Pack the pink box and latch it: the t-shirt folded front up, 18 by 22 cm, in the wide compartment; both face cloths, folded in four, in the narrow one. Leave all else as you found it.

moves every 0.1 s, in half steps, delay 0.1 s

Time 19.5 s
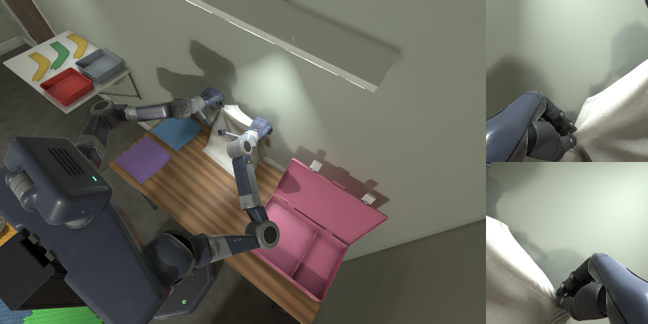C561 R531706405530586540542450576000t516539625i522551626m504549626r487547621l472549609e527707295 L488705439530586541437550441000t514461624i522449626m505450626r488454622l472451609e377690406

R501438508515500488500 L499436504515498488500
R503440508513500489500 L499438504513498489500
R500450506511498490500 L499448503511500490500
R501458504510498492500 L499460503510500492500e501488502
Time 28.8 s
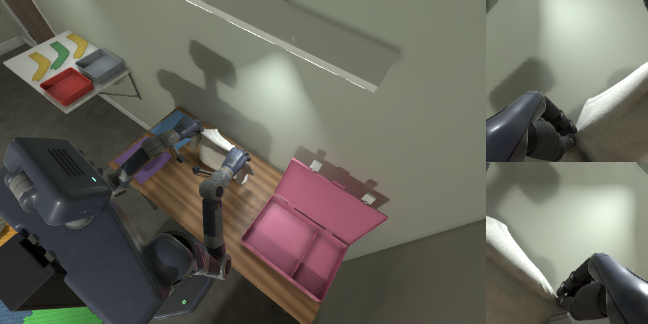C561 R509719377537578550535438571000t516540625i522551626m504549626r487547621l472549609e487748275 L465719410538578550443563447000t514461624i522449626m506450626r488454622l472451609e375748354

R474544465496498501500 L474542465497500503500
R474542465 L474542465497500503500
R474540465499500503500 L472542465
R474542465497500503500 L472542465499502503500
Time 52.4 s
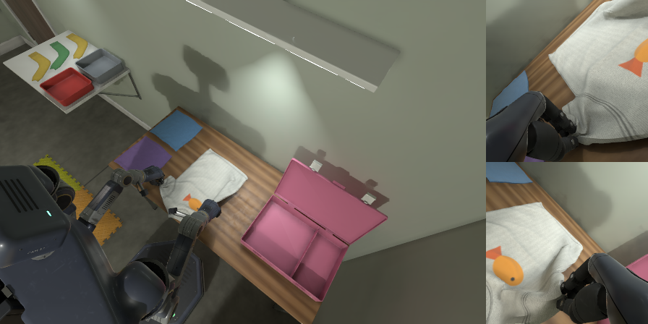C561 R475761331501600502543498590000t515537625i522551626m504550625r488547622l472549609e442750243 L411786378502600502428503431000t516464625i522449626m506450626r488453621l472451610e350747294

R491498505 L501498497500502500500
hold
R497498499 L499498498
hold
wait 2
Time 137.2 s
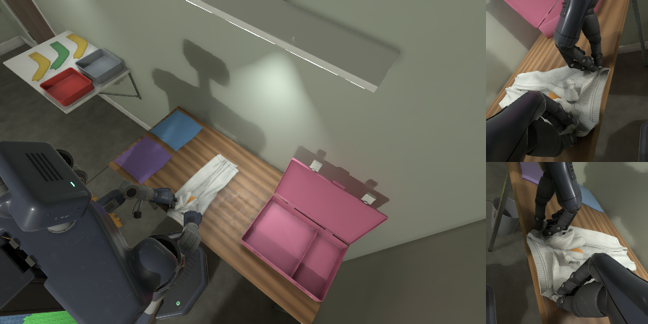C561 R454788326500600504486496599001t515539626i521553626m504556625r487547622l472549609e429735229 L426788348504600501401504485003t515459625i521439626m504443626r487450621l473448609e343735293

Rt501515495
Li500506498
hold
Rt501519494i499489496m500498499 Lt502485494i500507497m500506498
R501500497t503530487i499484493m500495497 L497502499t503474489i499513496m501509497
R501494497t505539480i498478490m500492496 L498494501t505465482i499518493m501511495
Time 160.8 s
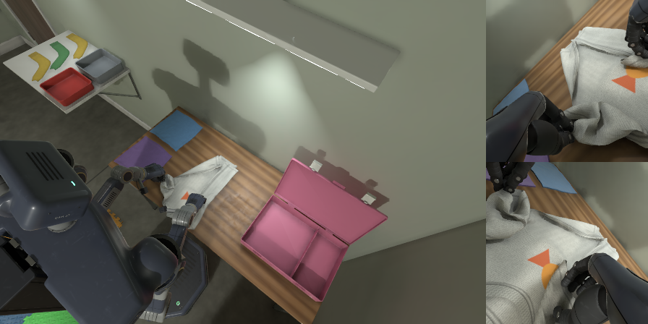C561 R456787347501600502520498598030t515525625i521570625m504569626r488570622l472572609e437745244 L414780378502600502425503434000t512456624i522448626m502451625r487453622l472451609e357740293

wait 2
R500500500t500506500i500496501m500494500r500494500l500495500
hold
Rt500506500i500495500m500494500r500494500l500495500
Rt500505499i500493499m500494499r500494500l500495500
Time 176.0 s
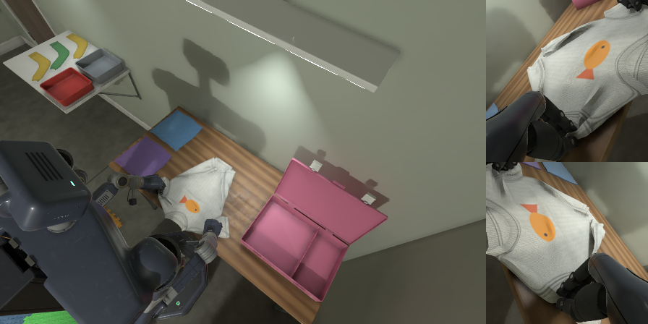C561 R477788317501600503508497600000t515537625i522550626m504550626r487547621l473549609e428736231 L412788366503600502407503463000t515463625i522449626m504449626r487453622l473451609e345736293

R499494498t502523491i497487494m501493496 L500492500t502477492i498513495m501507497
R502480499t504534484i496481491m501490495 L500478500t504466484i497519491m501510495
R503466501t505538480i497478489m501489493 L501466502t504462481i496521490m501512494
R504454505 L504454505500502500500
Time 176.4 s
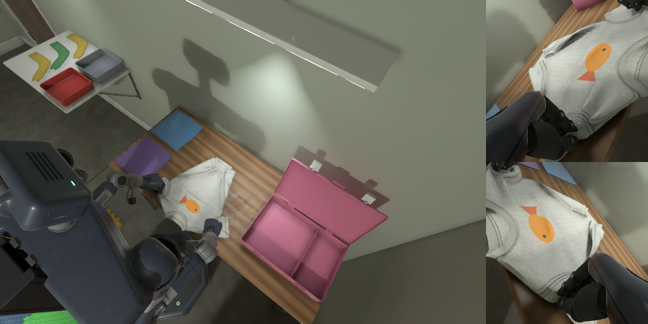C561 R477785317501600502508497600000t515539625i521551626m503550626r487547621l473549609e428736231 L412785366503600501407503463000t515461625i522449626m503450625r487453622l473451609e345736293

R505448509m503490495 L507446508t505463481
R510446511500498500500i497477489 L509444514499502498500i497523489
R512446515 L512448517
R512454515503498501500t504535481 L512456517
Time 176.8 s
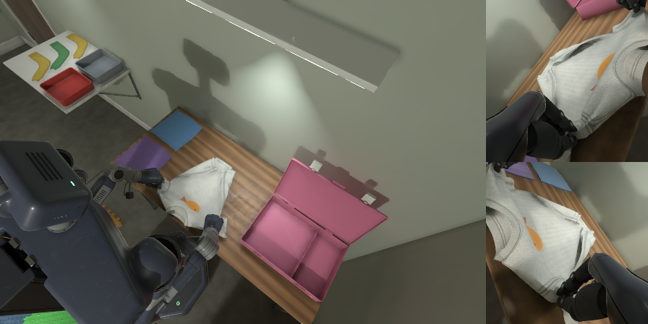C561 R479774319501600503507497600000t516540625i522551626m508549626r487547621l473549609e429738234 L413774368504600501407504464000t515461625i522449626m502452625r487453622l473451609e347738296

R513466512 L509466514500502500500
R510478509 L506476511
R504486505 L503486508
R501492502 L501494502
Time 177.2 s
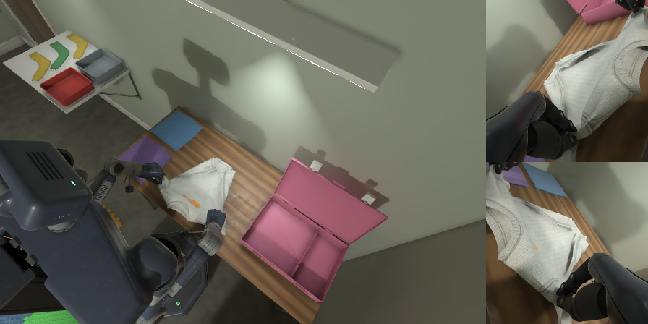C561 R481768321500600504507496600000t516540625i522550626m508549626r487547621l473549609e434742240 L415767371504600501406504465000t515461625i522449626m502452625r487453622l473451609e351743302

hold
hold
hold
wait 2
R499502498
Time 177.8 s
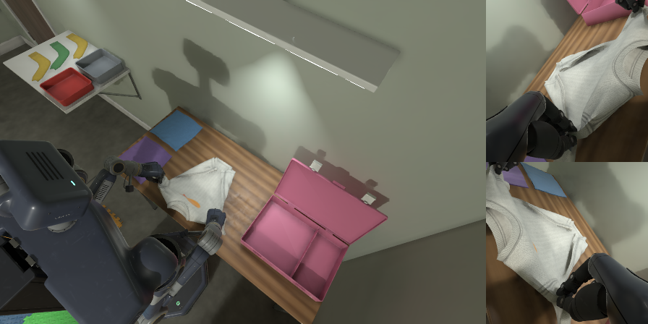C561 R481767322500600504507496600000t516540625i522550626m508549626r487547621l473549609e434743241 L415767371504600501406504465000t515461625i522449626m502452625r487453622l473451609e351743303

hold
R499500498
hold
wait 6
R501492502 L501492502
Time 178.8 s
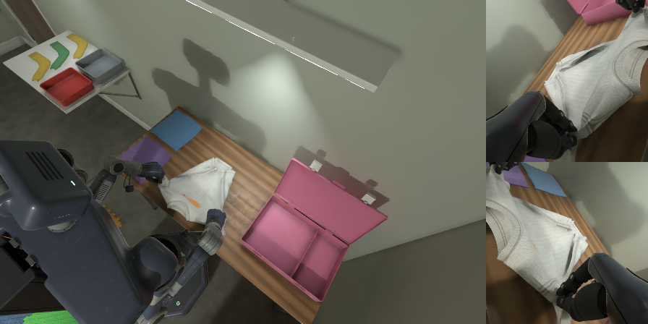C561 R481767322500600504507496600000t516540625i522550626m508549626r487547621l473549609e434743241 L415767371504600501406504465000t515461625i522449626m502452625r487453622l473451609e351743303

R503484503 L504484505
R507472508502498499500 L508472510501502497500
R509460514504496499500 L510460516501504497500
R513446519504496499500 L514446521501504497500
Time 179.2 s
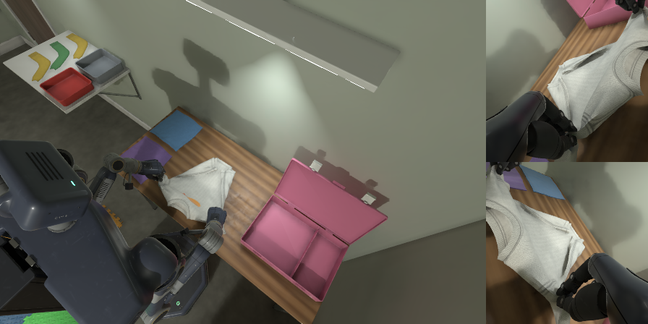C561 R482763323500600505506495600000t516540625i522550626m508549626r487547621l473549609e436744243 L417762373505600502406505466000t515461625i522449626m502452625r487453622l473451609e353745305

R516436522504496501500 L516436522501504496500
R517430524504496501500 L517430524502506495500
R517426524504494501500 L516426526502506495500
R520426525504494501500 L518426525501504496500
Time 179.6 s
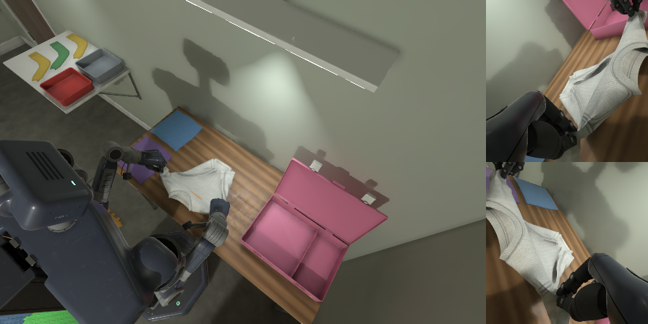C561 R486748328500600508502492600000t516540625i522550626m508549626r487547621l473549609e445750257 L420748378508600503405509470000t515461625i522449626m502452625r487453622l473451609e363750319

R522430524506494500500 L518430525500504494500
R518440521506496500500 L515440522502506493500
R512450517504496501500 L512450517
R510452516504496501500e563490539 L512454515501504496500
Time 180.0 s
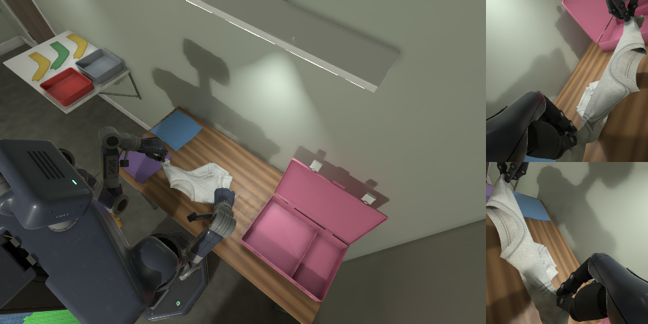C561 R490734334500599512499488599000t516540625i522550626m508549626r487547621l473549609e459751277 L424734384513599503405513473000t515461625i522449626m502452625r487453622l473451609e376751339

R511450513506496500500e586486509 L511450513502504493500e511486572
R512448510506496500500e595480493 L509446512502504495500e479480584
R507444508506494500500e593472492 L506444511502504495500e467472591
R503434501507494502500e598462490 L501434504500506494500e462462595
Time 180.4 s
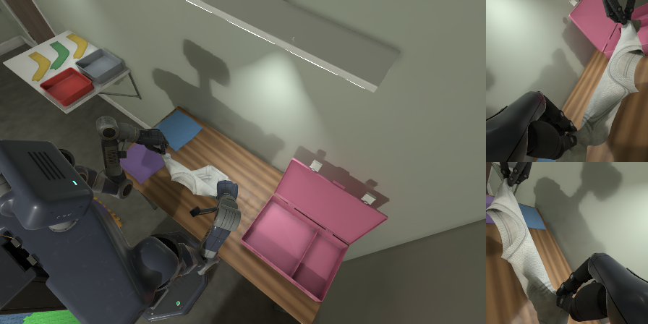C561 R493723337500599516495484599000t516540625i522550626m508549626r487547621l473549609e476748282 L427723387516599504404517476000t515461625i522449626m502452625r487453622l473451609e379748355

R497424492507492502500e604450488 L496424495499508492500e462450599
R492422484507490502500e598444488 L489420487502510493500e461442593
R486424479507490502500e585442488 L484422480502510493500e466440583
R479426471507492502500e576440485 L479426471502508493500e467438572
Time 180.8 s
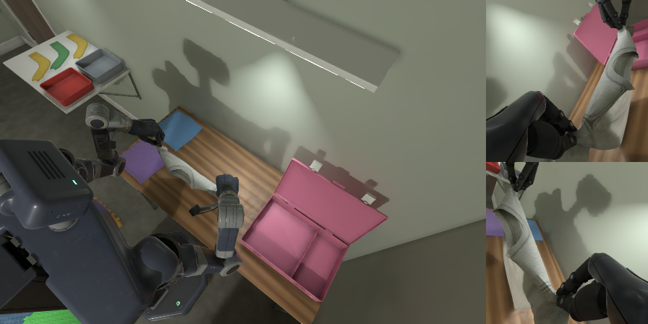C561 R492707335498598521489479597000t516540625i522550626m508549626r487547621l473549609e498737279 L426706386521598504404521482000t515461625i522449626m502452625r487453622l473451609e370737376

R472432463506494500500e568438477 L472432463500506494500e462438560
R465446455504496501500e557442464 L464446454e458442547
R460460449e547446453 L460460449e452446537
R463474452e535456451 L463474450499502498500e449456523
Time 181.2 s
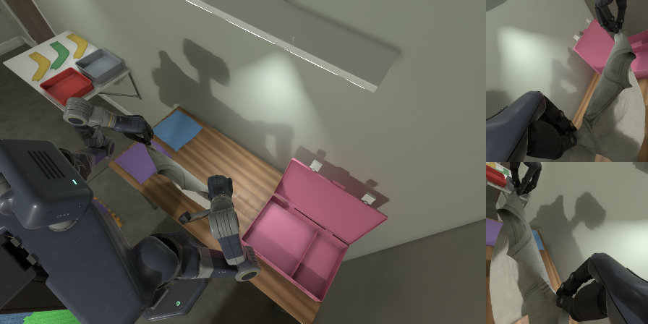C561 R486694327497597524486476596000t516540625i522551626m508549626r487547621l473549609e513723274 L420694377524597504404524485000t515461625i522449626m502452625r487453622l473451609e362723390

R469482460e522466456 L470482458e452466513
R478490474e512478464 L481490471e463476505
R486494486 L489494483
R493496492 Le489496498
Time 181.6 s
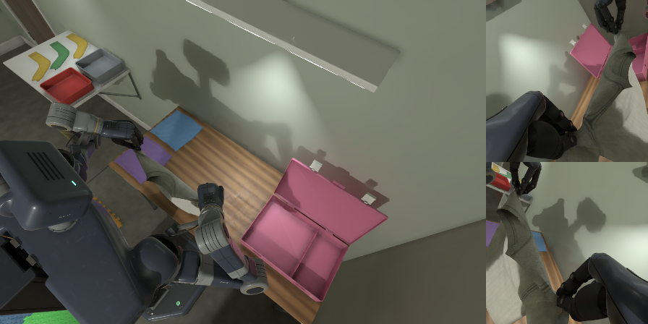C561 R480691320497597524486476596000t516540625i522551626m508549626r487547621l473549609e519715264 L414691370524597504404524486000t515461625i522449626m502452625r487453622l473451609e351715393

L497498497
hold
hold
hold
